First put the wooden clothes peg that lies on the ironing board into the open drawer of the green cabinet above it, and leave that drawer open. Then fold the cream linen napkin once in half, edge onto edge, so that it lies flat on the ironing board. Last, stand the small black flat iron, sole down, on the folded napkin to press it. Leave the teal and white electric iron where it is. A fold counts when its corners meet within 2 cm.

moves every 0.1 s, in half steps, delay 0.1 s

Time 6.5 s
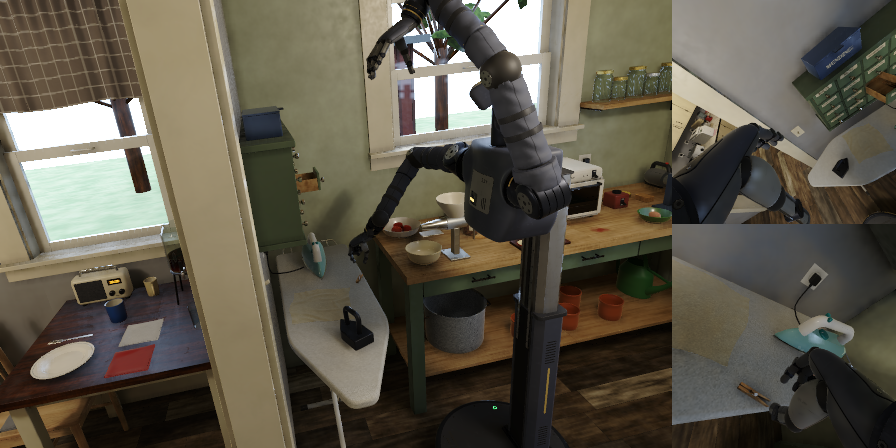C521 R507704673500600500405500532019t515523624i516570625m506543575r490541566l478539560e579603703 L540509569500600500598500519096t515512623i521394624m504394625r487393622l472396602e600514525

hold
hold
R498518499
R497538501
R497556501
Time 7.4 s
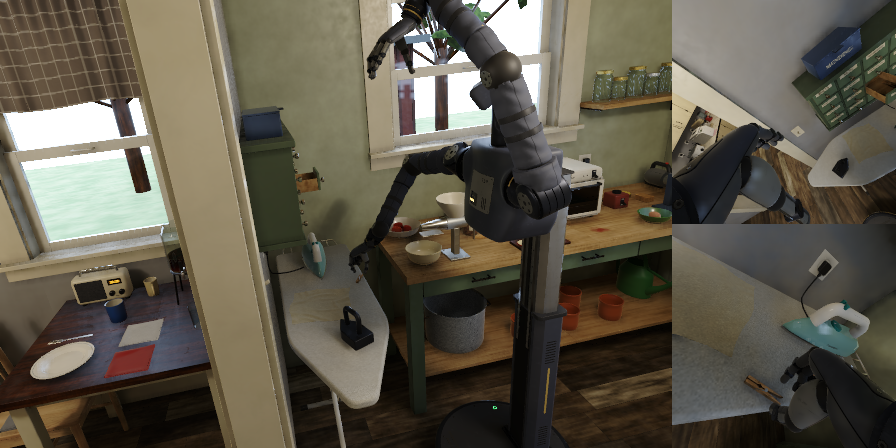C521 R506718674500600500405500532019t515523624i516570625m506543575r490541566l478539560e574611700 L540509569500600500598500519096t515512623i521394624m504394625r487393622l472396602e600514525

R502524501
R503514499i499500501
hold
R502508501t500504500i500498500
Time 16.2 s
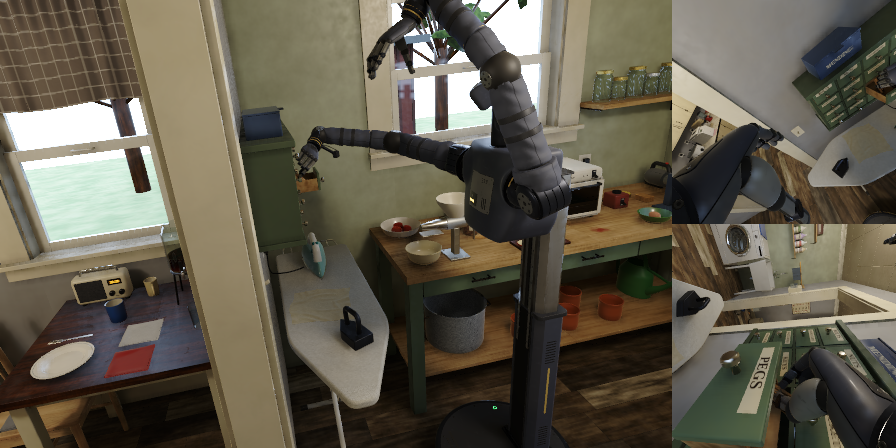C521 R457599658436568465528478407000t516538623i516558624m507545563r489543556l478542551e554582690 L540509568500600500598500520096t515512623i521394624m504394625r487393622l472396602e600514525

hold
hold
hold
hold
hold
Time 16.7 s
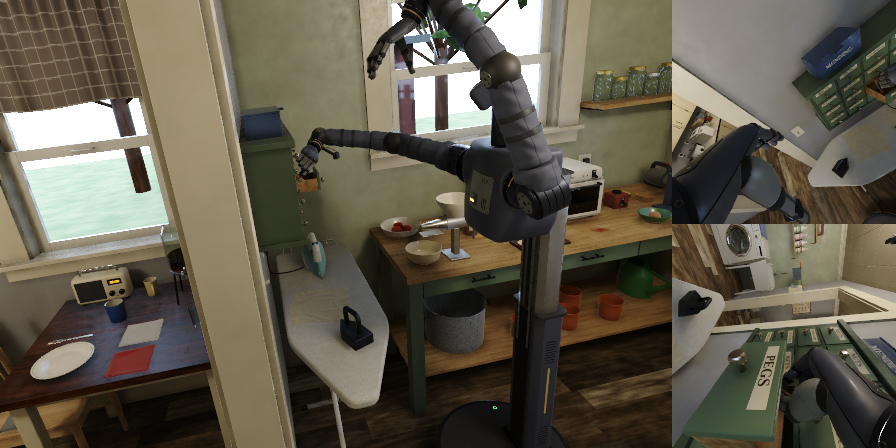C521 R457600659436568465528478407000t516538623i516558624m507545563r489543556l478542551e554582690 L540509569500600500598500519096t515512623i521394624m504394625r487393622l472396602e600514525

hold
R501498498
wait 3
Rt500505499i501495499
Rt499500500i500499500
Rt500498500i500501500
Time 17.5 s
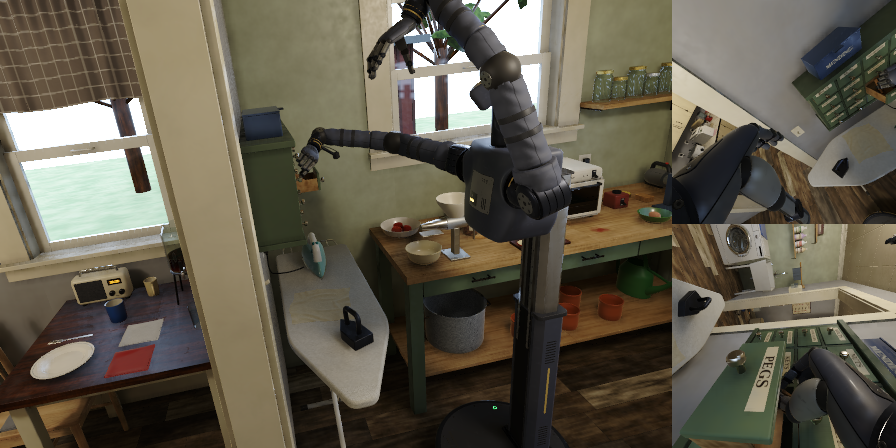C521 R457600658436568465528478407000t516538623i516558624m507545563r489543556l478542551e554582690 L540509569500600500598500519096t515512623i521394624m504394625r487393622l472396602e600514525

Rt501497500i500503500
Rt501496500i500504500
hold
Rt499495500m500500502r500499502l500499501
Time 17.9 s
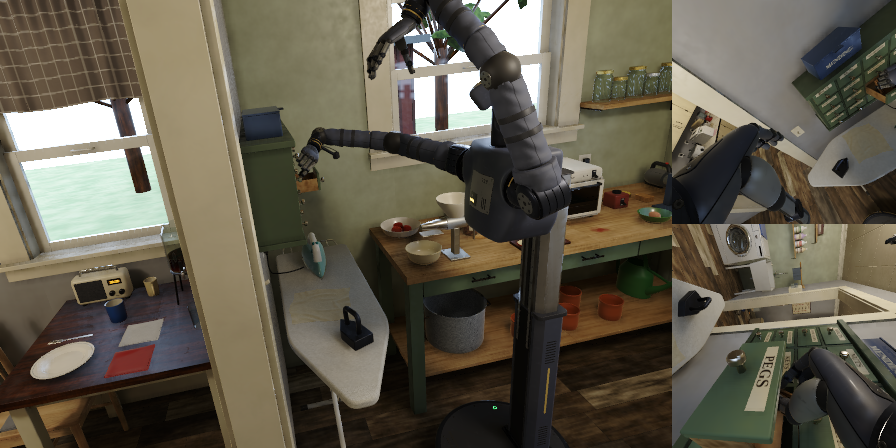C521 R457600659436568465528478407003t516535624i516561624m507545563r489543556l478542551e554582690 L540509569500600500598500519096t515512623i521394624m504394625r487393622l472396602e600514525

Rt499495500i499502500m500499506r500499504l500499504
Ri499503501m500498507l501497504
Rt499497501m500499507r500499506l501499505
Ri499502501m500500505l500500503
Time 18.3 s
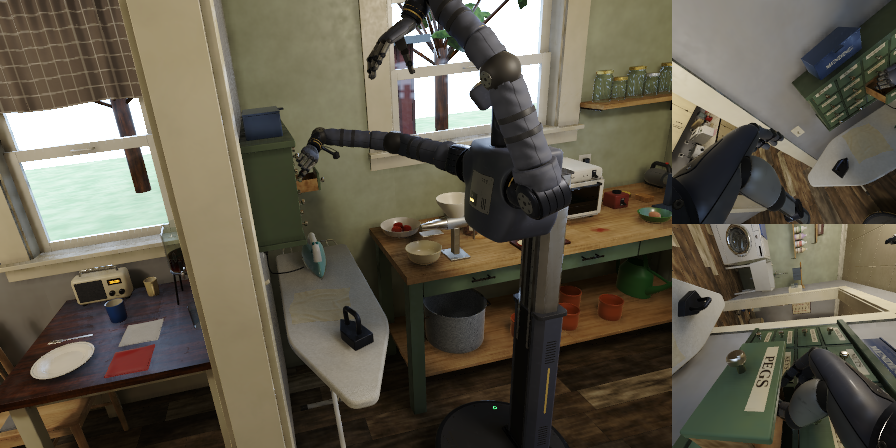C521 R457600659436568465528478407009t516529624i516564625m507543568r490541559l478540554e554582690 L540509569500600500598500519096t515512623i521394624m504394625r487393622l472396602e600514525

Rm500501504r500499505l500500503
Rr500500502
Rr500500502
Rl501500501
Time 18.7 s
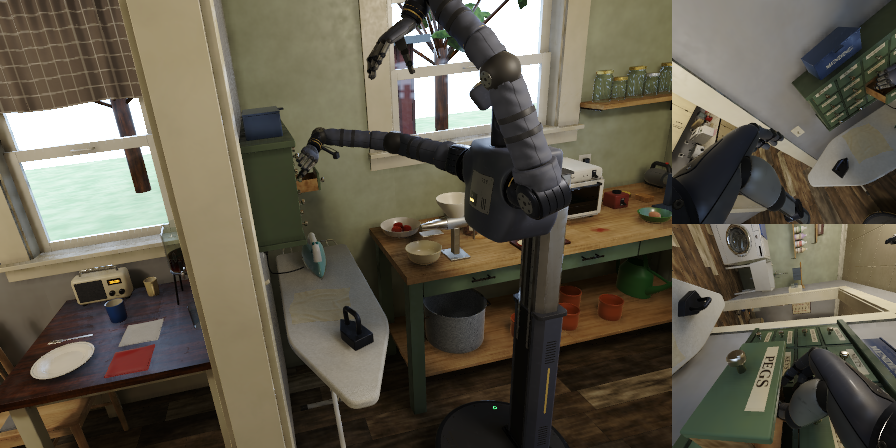C521 R457600659436568465528478407013t515528625i515566626m507544573r490540565l478539558e554582690 L540509569500600500598500519096t515512623i521394624m504394625r487393622l472396602e600514525

Rl501500501
Rl501500501e496512500
Re494524499
hold
Re492520499
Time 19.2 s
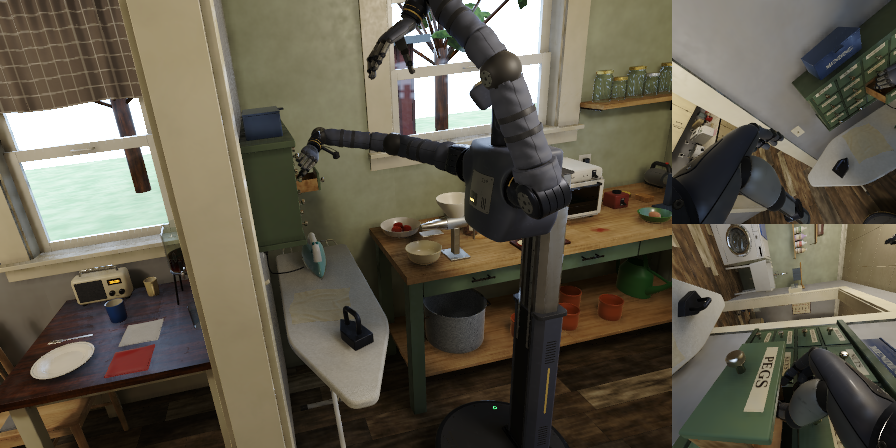C521 R457600658436568465528478407013t515528625i515566626m507544573r490540566l479539559e554585690 L540509569500600500598500519096t515512623i521394624m504394625r487393622l472396602e600514525

Re495522498
Re495524498
Re493522497
R501500498e491522496
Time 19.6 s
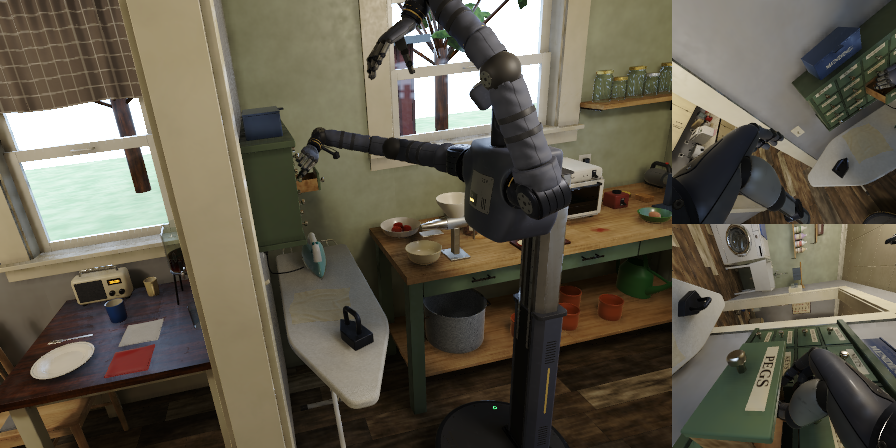C521 R457600659436568465528478406013t515528625i515566626m507544574r490540566l479539559e553589690 L540509569500600500598500519096t515512623i521394624m504394625r487393622l472396602e600514525

Re491522491
Re489522491
R500498500e488524488 Le500498500
R503482493e486524487
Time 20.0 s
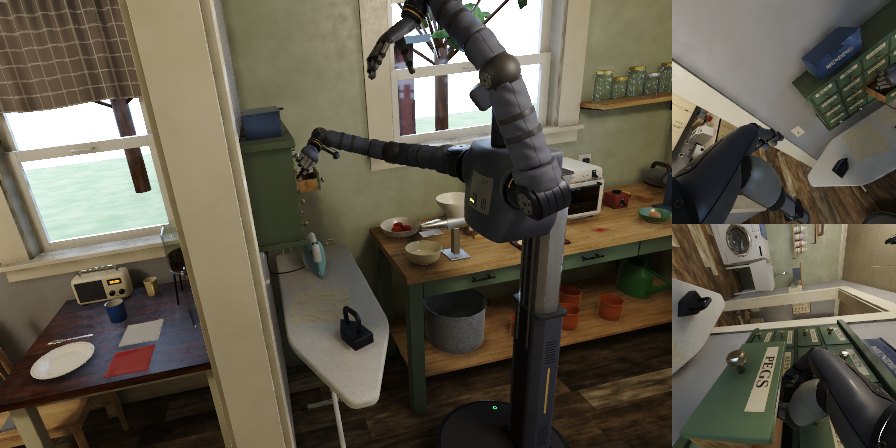C521 R457600658436568465528478407013t515528625i515566626m507544573r490540566l479539559e552592689 L540509569500600500598500520096t515512623i521394624m504394625r487393622l472396602e600515525

R504464486e488498492
R504438477500500500500
R511424472
R532422477
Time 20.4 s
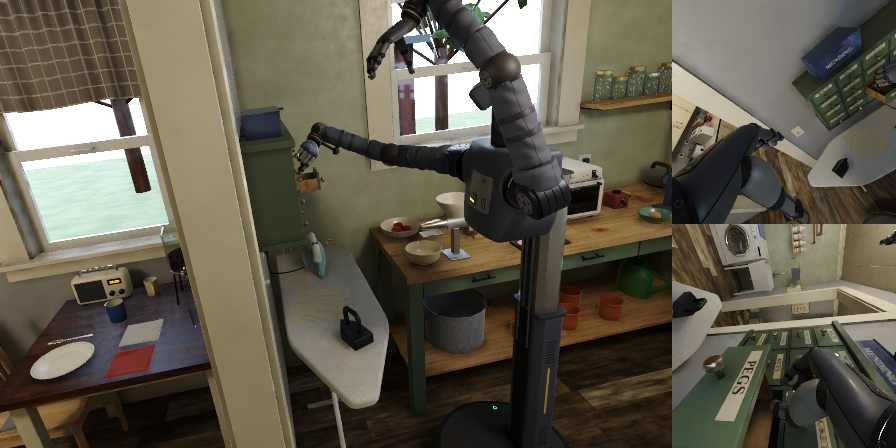C521 R457592656436568465528478407013t515528625i515566626m507544574r490540566l479539559e549593686 L540509569500600500598500519096t515512623i521394624m504394625r487393622l472396602e600514525

R556432488
R583456505
R601482519
R607506526498502499500
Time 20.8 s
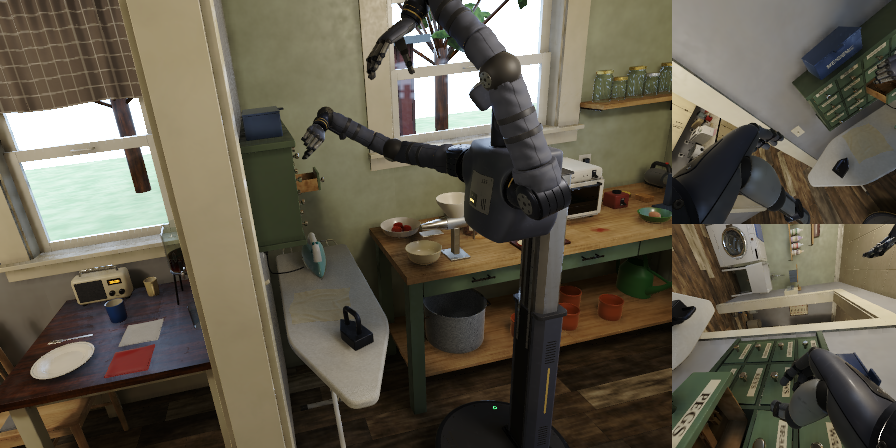C521 R468579653436568465528479406013t515528625i515566626m507544574r490540566l479539559e555590692 L540509568500600500598500519096t515512623i521394624m504394625r487393622l472396602e600514525

R602526522497504497500
R578560511495508496500
R550588501494512495500
R527606494494514493500
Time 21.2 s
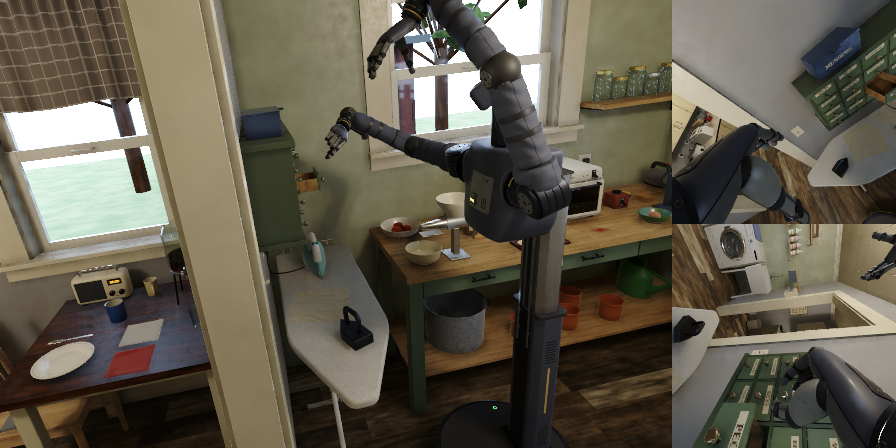C521 R489584658435569467524477406013t515528625i515566626m507544574r490540566l479539559e579591704 L541509569500600500598500519096t515512623i521394624m504394625r487393622l472396602e600514525

R513610495494516493500
R507612494494518493500
R506612496494518493500
R509612495494518493500
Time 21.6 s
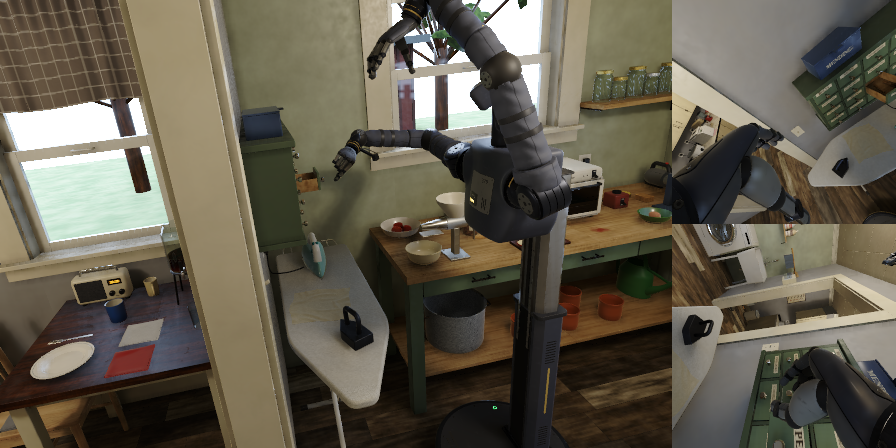C521 R493608656435571472511472405013t515528625i515566626m507544574r490540566l479539559e595586708 L540509568500600500598500520096t515512623i521394624m504394625r487393622l472396602e600514525

R508608493494522493500
R502600490493528492500e510504502 L501500498
R499588488490532489500e504508502
R496570489490534489500e497508501
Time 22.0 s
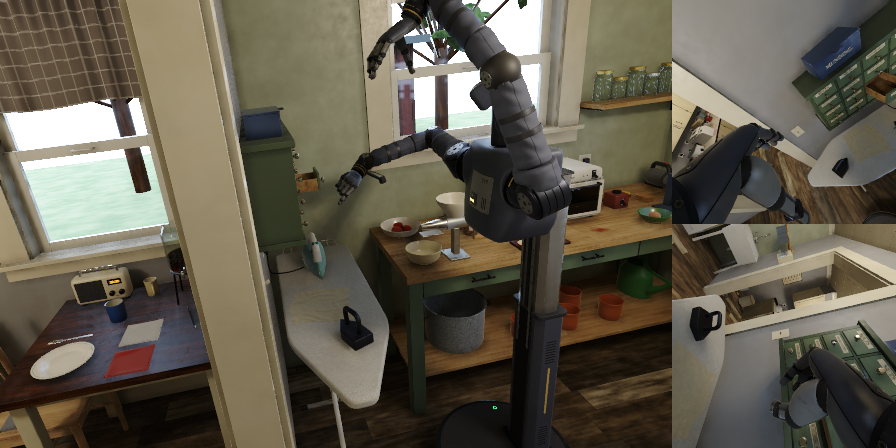C521 R494631655435573479493467406013t515528625i515566626m507544574r490540566l479539559e598585708 L541509569500600500598500519096t515512623i521394624m504394625r487393622l472396602e600514525

R495558491490534489500
R492542490490534489500
R492534488490536489500
R490524489490536489500
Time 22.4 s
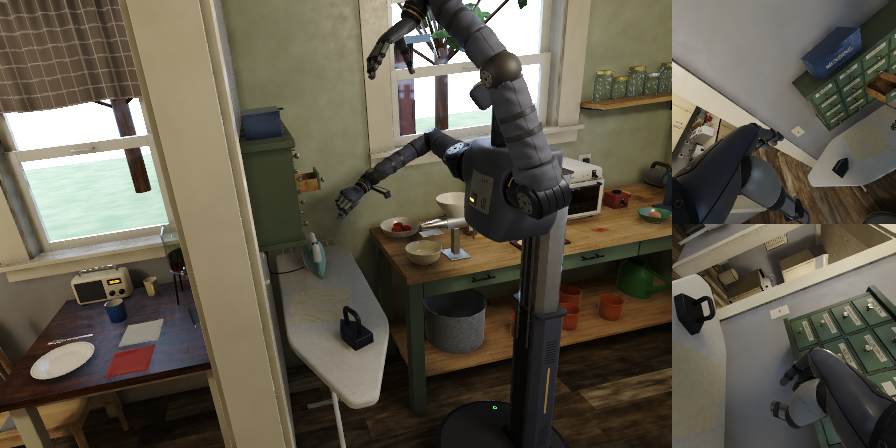C521 R493644654437577490467461414013t515528625i515566626m507544574r490540566l479539559e597587708 L540509569500600500598500519096t515512623i521394624m504394625r487393622l472396602e600514525

R490520489490534489500
R487516490490534489500
R487514490490534489500
R487516490490534489500
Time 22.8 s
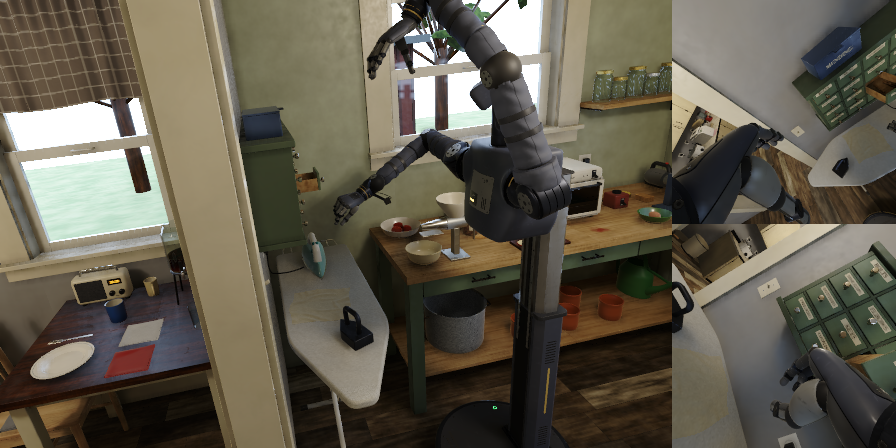C521 R490649652443582499442459429013t515528625i515566626m507544574r490540566l479539559e593586708 L540509569500600500598500519096t515512623i521394624m504394625r487393622l472396602e600514525

R487514490490536489500
R487514490490536489500
R489516491491534487500
R487516490491534487500
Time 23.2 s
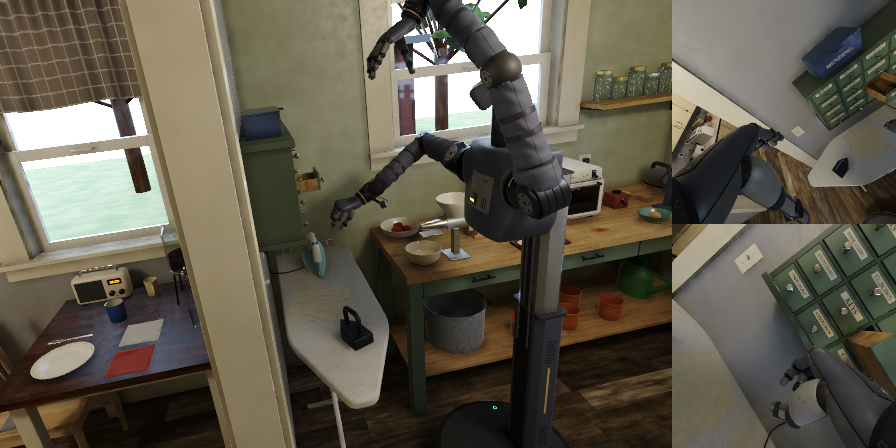C521 R488653650451587506423460451013t515528625i515566626m507544574r490540566l479539559e587590707 L540509569500600500598500519096t515512623i521394624m504394625r487393622l472396602e600514525

R487516490490534489500
R487514490490534489500
R486514492492534490500
R484514491492536490500
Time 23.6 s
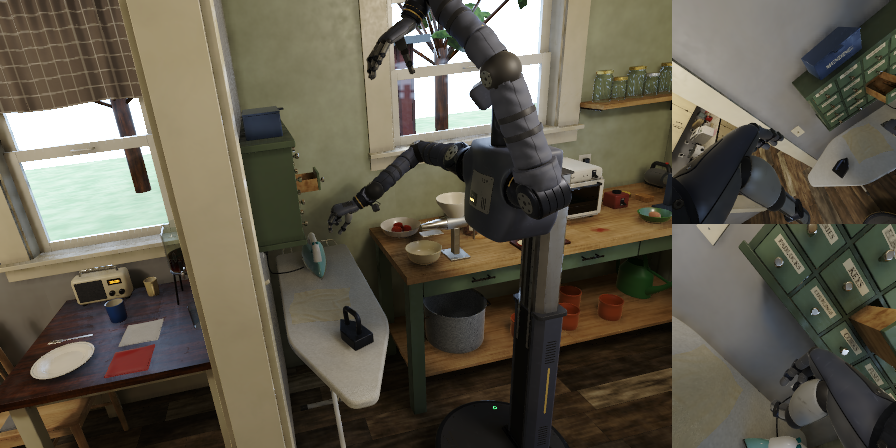C521 R486657648462592510410465475013t515528625i515566626m507544574r490540566l479539559e581598705 L540509569500600500598500519096t515512623i521394624m504394625r487393622l472396602e600514525

R484514491490536489500
R486516492490534489500
R486516492490534489500
R486516492490534489500
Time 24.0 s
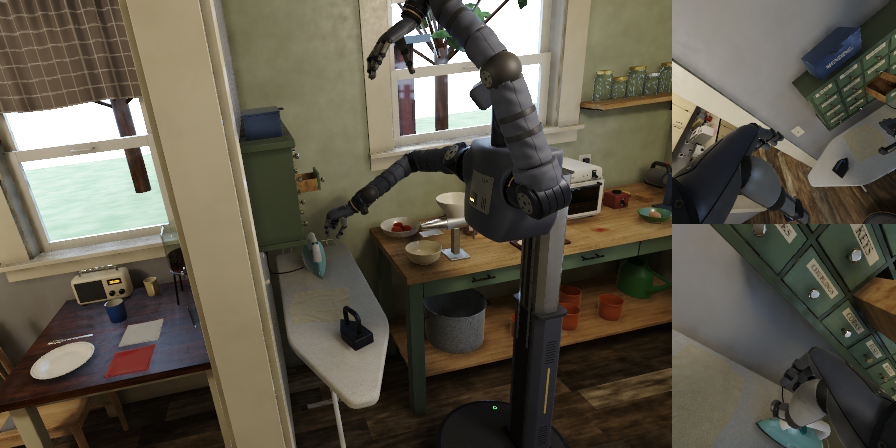C521 R483660647472595511404472502013t515528625i515566626m507544574r490540566l479539559e573607701 L540509569500600500598500519096t515512623i521394624m504394625r487393622l472396602e600514525

R486514492491534487500
R486514492491536487500
R486516492490536489500
R486516492492534490500
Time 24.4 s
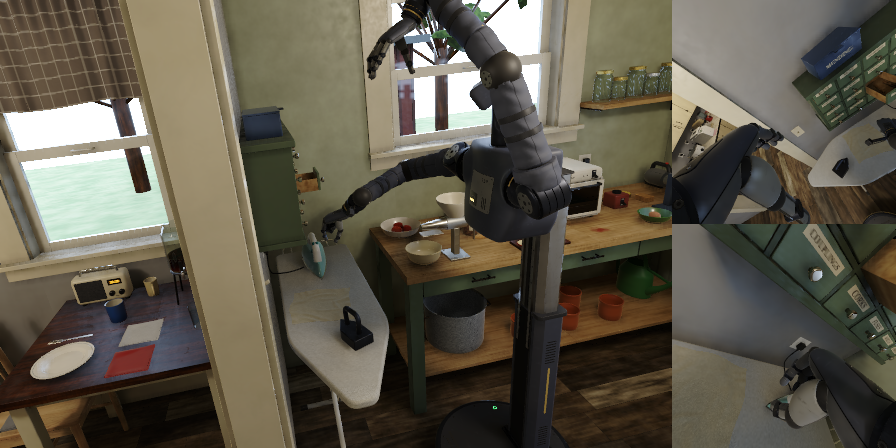C521 R480663645484598509406482529013t515528625i515566626m507544574r490540566l479539559e565615694 L540509569500600500598500519096t515512623i521394624m504394625r487393622l472396602e600514525

R486514492492534490500
R487514494490534489500
R487516494490534489500
R489514495492528490500
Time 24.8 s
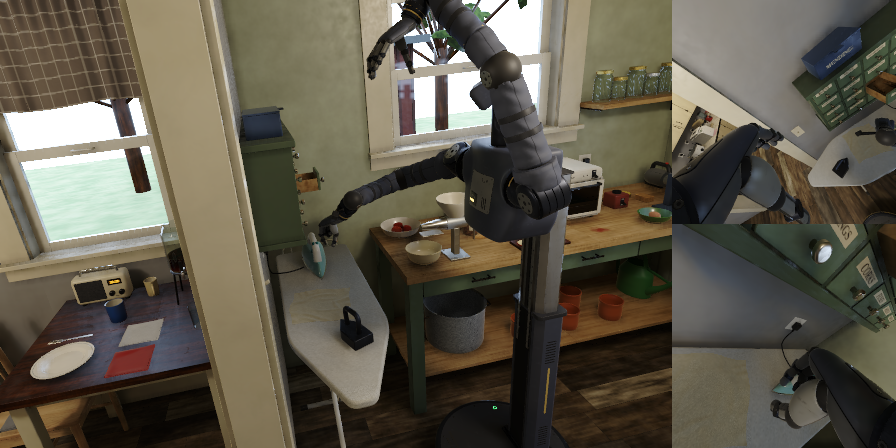C521 R478667643494600504416493554013t515528625i515566626m507544574r490540566l479539559e558621687 L540509568500600500598500519096t515512623i521394624m504394625r487393622l472396602e600514525

R492510494494522493500
R495506496497512497500
R498502499
hold
